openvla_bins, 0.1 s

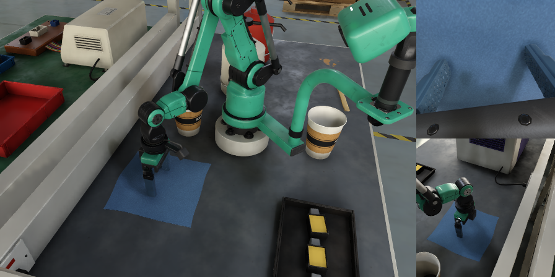R -112 91 784, -1 78 63, -27 61 -75, 76. Camera 587, 1 -78 -63

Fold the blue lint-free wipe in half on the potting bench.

128 129 129 128 128 128 254
